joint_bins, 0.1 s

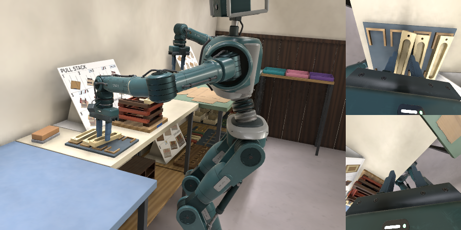R joints 114 86 -91 133 -73 105 -79, 292 -333 232, 1 -1 -100, -79 -62 0, 45. L joints 77 52 -88 91 79 -83 -75, 497 295 39, 2 4 -100, 91 -42 0, 33. Torso joints 364. Base. Camera 108 1356 493, 11 -95 -30, -99 -13 6

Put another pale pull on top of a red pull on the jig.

128 128 128 128 128 128 128 104 128 128 128 128 128 128 128 46 128 128 128 128
